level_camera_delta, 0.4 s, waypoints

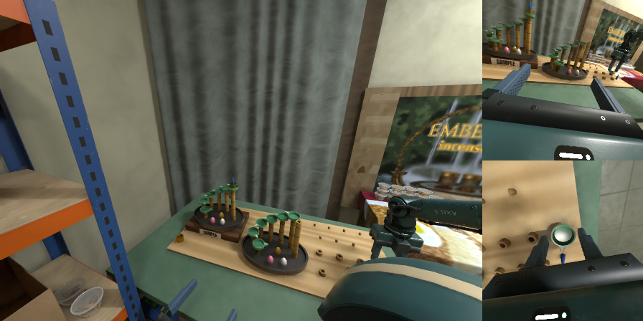R 480 481 405, 0 100 1, 95 0 -31, 54. L -70 418 251, 54 -7 84, 84 0 -54, 110. Base. Head -38 18. Camera 529, 0 31 95, 100 0 0

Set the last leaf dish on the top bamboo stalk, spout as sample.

R500507500 L500500500
